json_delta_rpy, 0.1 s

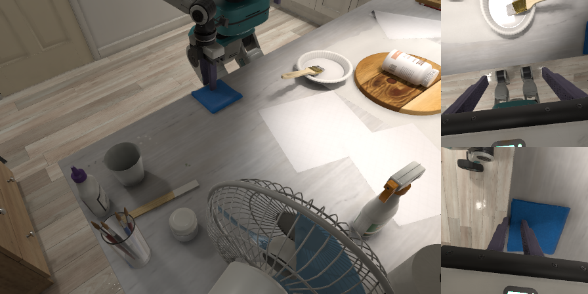R 361 -404 16, 0 0 -100, 100 0 0, 30. L 371 -40 223, 0 0 -100, 0 -100 0, 128. Camera 1054 -862 658, -52 37 -77, 61 79 -4

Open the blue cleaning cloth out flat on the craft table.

{"right": {"grip": 0.17}}
